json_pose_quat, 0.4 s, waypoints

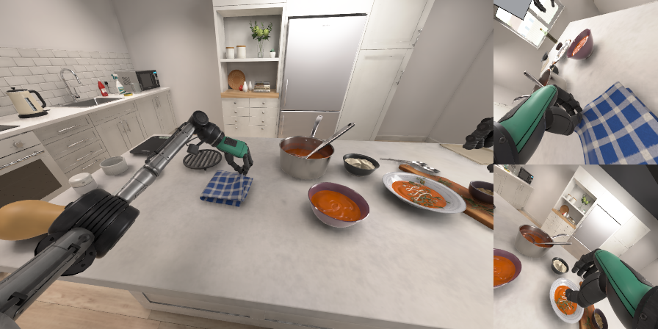R 466 -393 250, 41 8 -91, 90 14 42, 35, tips 15 22 125, 21 72 126, 4 73 125, -12 73 122, -28 74 109. L 635 93 65, 18 -15 -97, 7 99 -14, 0, tips 18 -45 121, 23 -58 126, 5 -52 123, -12 -51 122, -27 -53 109. Camera 150 11 402, 84 11 -53, 12 -99 -2
{"right": {"position": [0.466, -0.393, 0.250], "rotation": [0.136, 0.632, 0.744, 0.168], "gripper": 0.035, "thumb": [0.015, 0.022, 0.125], "index": [0.021, 0.072, 0.126], "middle": [0.004, 0.073, 0.125], "ring": [-0.012, 0.073, 0.122], "little": [-0.028, 0.074, 0.109]}, "left": {"position": [0.635, 0.093, 0.065], "rotation": [0.091, 0.030, 0.993, -0.072], "gripper": 0.000, "thumb": [0.018, -0.045, 0.121], "index": [0.023, -0.058, 0.126], "middle": [0.005, -0.052, 0.123], "ring": [-0.012, -0.051, 0.122], "little": [-0.027, -0.053, 0.109]}}

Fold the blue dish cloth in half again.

{"right": {"rotation": [0.134, 0.632, 0.745, 0.165], "index": [0.021, 0.072, 0.125], "little": [-0.028, 0.075, 0.109]}, "left": {"position": [0.635, 0.091, 0.063], "rotation": [0.093, 0.030, 0.992, -0.079], "thumb": [0.019, -0.070, 0.107], "index": [0.020, -0.036, 0.117], "middle": [0.005, -0.047, 0.120], "ring": [-0.012, -0.050, 0.122]}}
